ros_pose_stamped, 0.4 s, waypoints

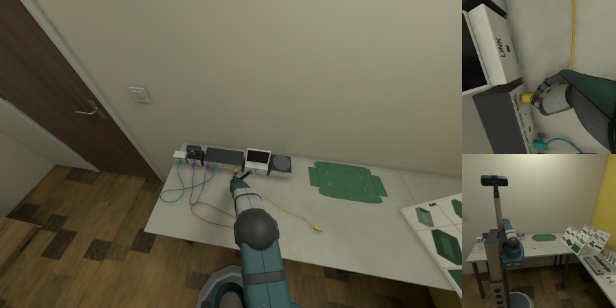R -134 702 46, -46 84 -31, 34 -16 -93, 0, tips 25 51 118, 22 68 123, 5 40 64. Base. Head 100 54. Camera -72 241 878, -10 58 -81, 98 17 0
pose: {position: {x: -0.1343, y: 0.7021, z: 0.0461}, orientation: {x: -0.756, y: -0.287, z: 0.081, w: 0.583}}
gripper: {position: 0.0000}
thumb: {thumb_x: 0.0248, thumb_y: 0.0509, thumb_z: 0.1183}
index: {index_x: 0.0223, index_y: 0.0682, index_z: 0.1234}
middle: {middle_x: 0.0051, middle_y: 0.0399, middle_z: 0.0640}
base: {forward: 0.0000, left: 0.0000, turn_left: 0.000}
head: {pan: 1.745, tilt: 0.944}

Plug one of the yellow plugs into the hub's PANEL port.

pose: {position: {x: -0.1385, y: 0.7174, z: 0.0501}, orientation: {x: -0.750, y: -0.289, z: 0.081, w: 0.590}}
thumb: {thumb_x: 0.0258, thumb_y: 0.0569, thumb_z: 0.1173}
index: {index_x: 0.0224, index_y: 0.0622, index_z: 0.1224}
base: {forward: -0.0002, left: 0.0000, turn_left: 0.000}
